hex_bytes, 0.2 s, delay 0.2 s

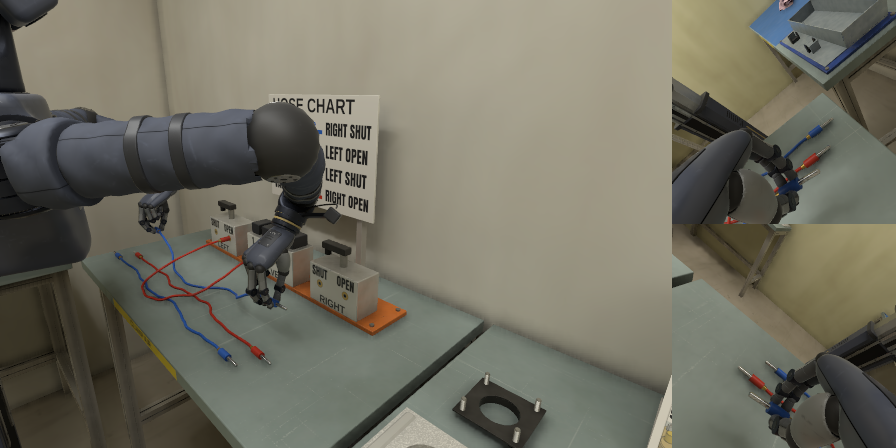R -122 376 673, 1 100 1, -68 2 -74, 8, tips 15 34 124, 24 57 126, 6 57 126, -10 42 56, -22 41 51. L -527 375 1086, 1 100 1, 74 -1 67, 8, tips 15 -34 124, 24 -57 125, 7 -58 125, -10 -41 57, -21 -40 52. Base. Camera 465, 0 31 95, 100 -1 0

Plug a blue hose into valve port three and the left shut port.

74E7EC70C8337F363CFFF8008008008008008008008008008008008008008008007BA8037067FC7FD9C2FFF8008008008008008007FD80E7F47FD7F07F8800800800800800800
